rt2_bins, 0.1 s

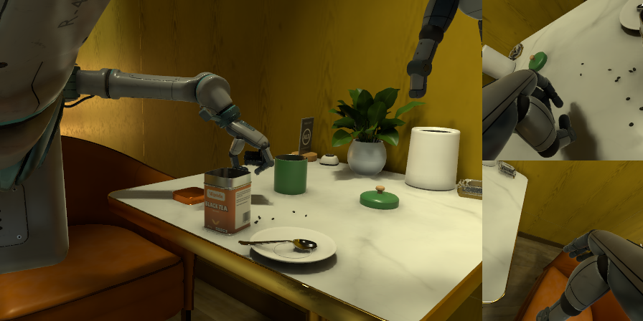R 514 -249 1047, 0 0 -100, 99 -15 0, 93, tips 15 -10 122, 21 103 119, 4 105 123, -13 105 119, -28 102 98. L 556 301 818, 0 3 -100, -82 57 2, 1, tips 18 -33 104, 19 -62 104, 6 -36 86, -9 -32 78, -18 -32 70. Camera 107 -544 1058, 44 88 -21, 90 -44 2

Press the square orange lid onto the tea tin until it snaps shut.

0 128 128 128 128 128 128 0 128 128 128 128 128 128 128 128 128 128 128 128 128 128 128 115 123 120 125 130 134 253 128 128 128 128 128 128 128 128 128 128 128 128 128 128 128
